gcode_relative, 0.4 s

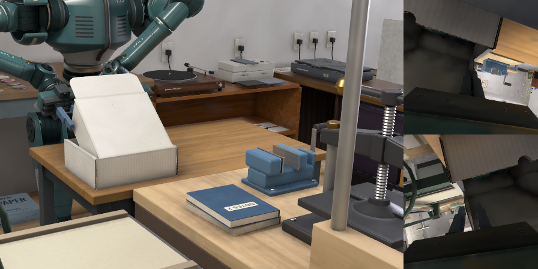R 448 -241 132, 89 7 -44, -5 100 6, 26. L 464 -41 130, 90 -2 -44, 0 100 -5, 2. Base. Camera 1926 -918 561, -78 57 -27, 58 81 4

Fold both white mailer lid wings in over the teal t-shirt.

T1 G91 G1 X-19.1 Y-5.3 Z3.3 A-3.2 B-7.4 C10.5 S25.7
T2 G91 G1 X0.0 Y0.0 Z0.0 A0.0 B0.0 C0.0 S3.9
